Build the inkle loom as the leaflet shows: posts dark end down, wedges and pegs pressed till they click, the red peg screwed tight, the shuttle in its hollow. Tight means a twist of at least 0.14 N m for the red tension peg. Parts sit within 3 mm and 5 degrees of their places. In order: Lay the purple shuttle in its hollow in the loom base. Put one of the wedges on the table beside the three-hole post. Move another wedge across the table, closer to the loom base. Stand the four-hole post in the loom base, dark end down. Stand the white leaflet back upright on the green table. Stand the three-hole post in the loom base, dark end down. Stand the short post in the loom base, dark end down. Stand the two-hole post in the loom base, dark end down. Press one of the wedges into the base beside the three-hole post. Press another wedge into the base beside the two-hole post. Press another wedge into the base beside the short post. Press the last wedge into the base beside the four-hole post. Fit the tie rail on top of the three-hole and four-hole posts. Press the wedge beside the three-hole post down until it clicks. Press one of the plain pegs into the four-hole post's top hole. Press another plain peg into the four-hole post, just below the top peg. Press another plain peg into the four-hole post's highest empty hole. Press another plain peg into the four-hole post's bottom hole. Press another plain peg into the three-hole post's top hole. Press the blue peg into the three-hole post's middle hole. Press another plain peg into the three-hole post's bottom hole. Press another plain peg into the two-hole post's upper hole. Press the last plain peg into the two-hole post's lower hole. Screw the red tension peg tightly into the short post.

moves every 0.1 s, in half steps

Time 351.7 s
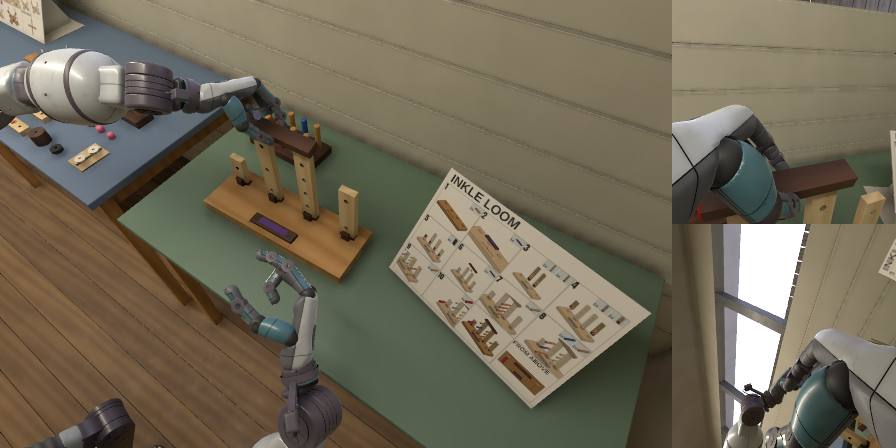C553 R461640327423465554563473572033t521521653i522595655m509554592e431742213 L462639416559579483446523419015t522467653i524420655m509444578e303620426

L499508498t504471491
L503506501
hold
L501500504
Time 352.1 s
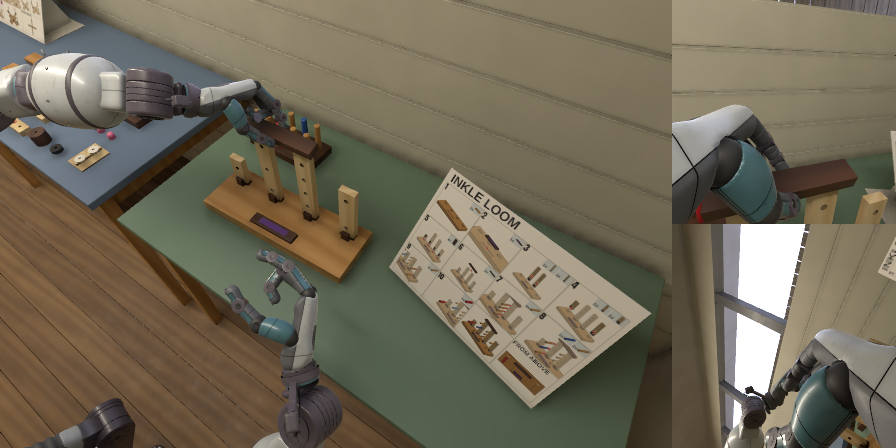C553 R462640327423465554563473572033t521521653i522595655m509554592e431742213 L463640416560578483446524419015t522467653i524420655m509444578e303621426

L503500503
L504500505
L504502505498500501500
L503502507493500505500
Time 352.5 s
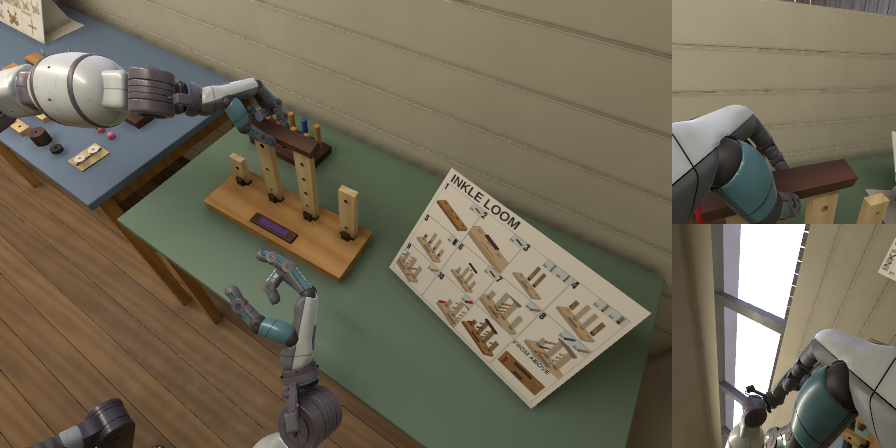C553 R462640327423465554563473572033t521521653i522595655m509554592e431742213 L463640417560578483446524419015t523467653i524420655m509444578e303621426

L502504506486500509500
L504506505482500513500
L504508505480500514500
L505512507482500513500
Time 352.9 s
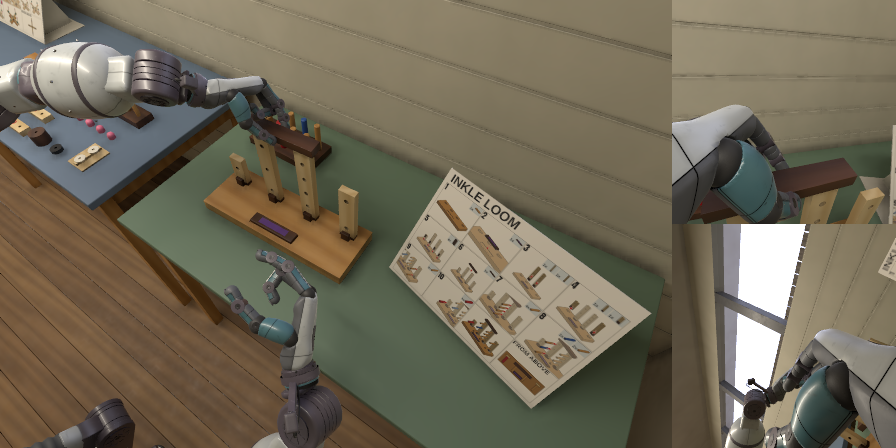C553 R461640327423465554563473572033t521521653i522595655m509554592e431742213 L464640418553580472444508417015t524467653i524420655m509444578e306620426

L504514505485500512500
L499500498505500496500
hold
hold
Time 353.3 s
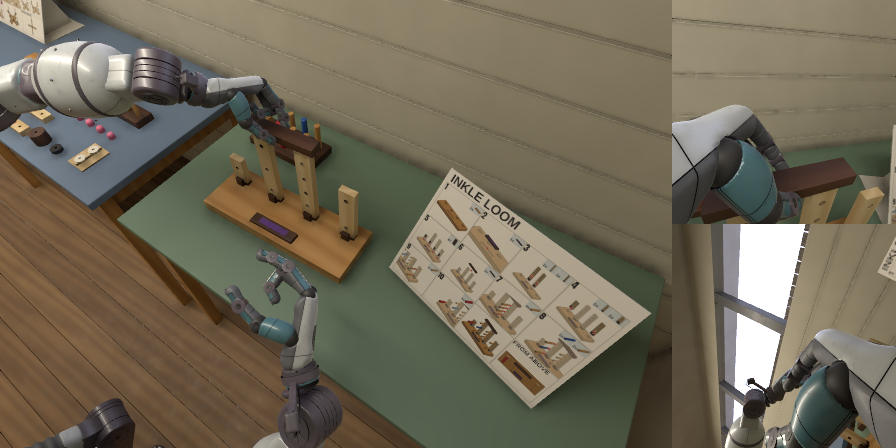C553 R462640327423465554563473572033t521521653i522595655m509554592e431743213 L464640418553580473444509417015t524467653i524420655m509444578e306620426

hold
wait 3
L501496502
L500492500
L502488499495500504500
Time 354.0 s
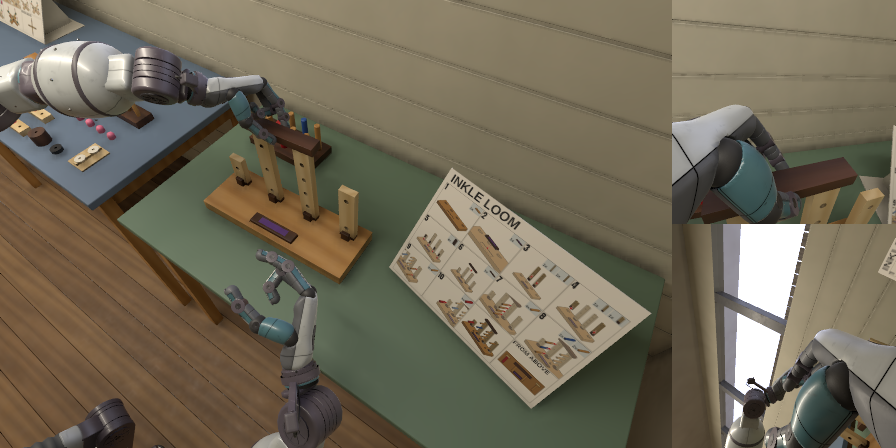C553 R461640327423465554563473572033t521521653i522595655m509554592e431742213 L464640418554580473444509417015t524467653i524420655m509444578e306620426

L501488497490500508500
L501490497488500509500
L501496497492500507500
L500498500
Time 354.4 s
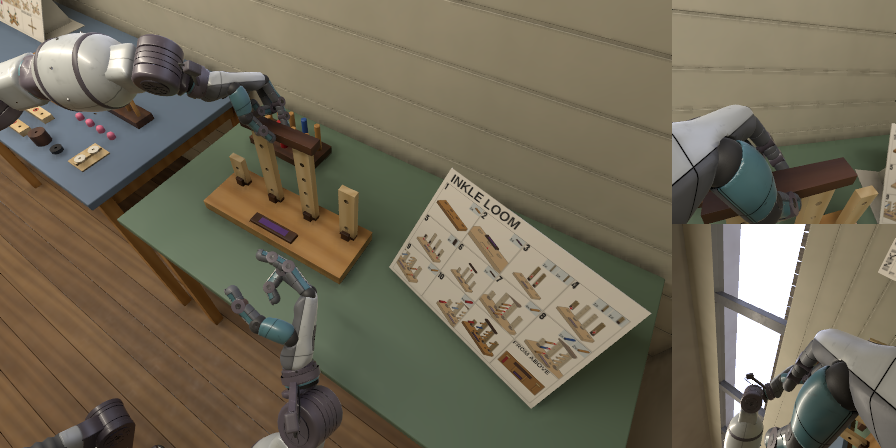C553 R462640327423465554563473572033t521521653i522595655m509554592e431742213 L464638417550581468444501417015t523467653i524420655m509444578e308618426

hold
Lt502472491
hold
hold
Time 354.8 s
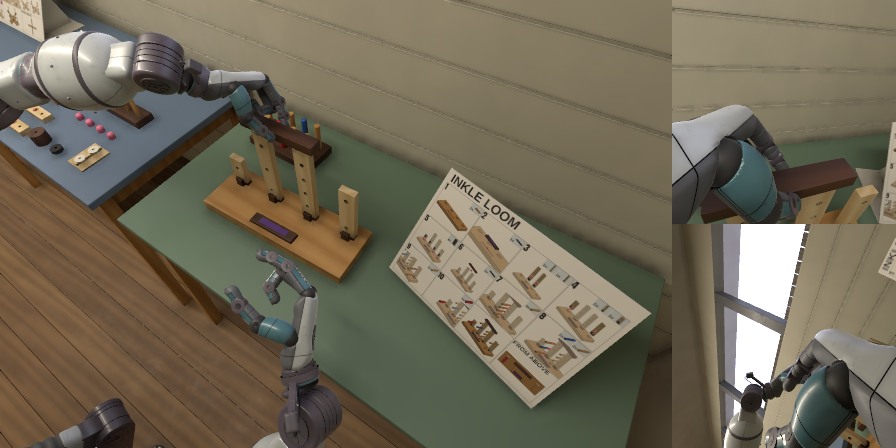C553 R461640327423465554563473572033t521521653i522595655m509554592e431742213 L464638417549581468444500417015t523467653i524420655m509444578e309618426

hold
hold
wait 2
L499500496510500492500e489498500
L496500491522502483500
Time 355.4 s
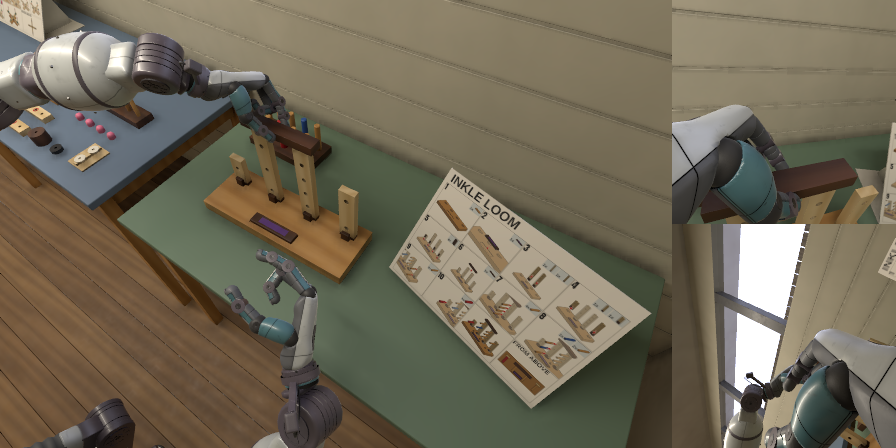C553 R462640327423465554563473572033t521521653i522595655m509554592e431742213 L464638417550581469444503417015t523467653i524420655m509444578e308618426

L491502488529502481500
L492506490529502481500
L497506493518500487500
L499508498
